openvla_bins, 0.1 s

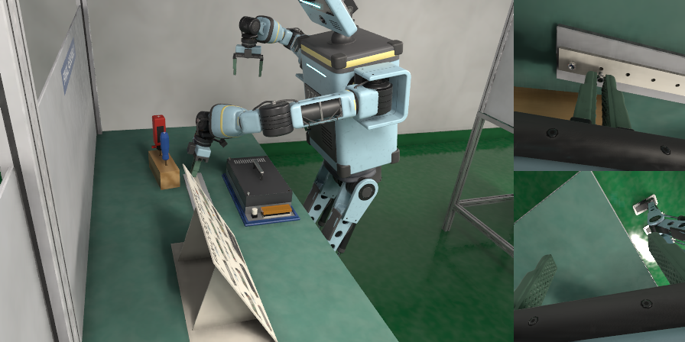R -43 -445 1975, -6 89 46, 100 8 -2, 103. L -234 6 1613, -31 87 37, 28 46 -84, 8. Base. Camera 806, 6 -88 -46

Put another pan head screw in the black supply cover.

128 128 128 128 128 128 240 133 117 124 128 128 128 0 128 128 128
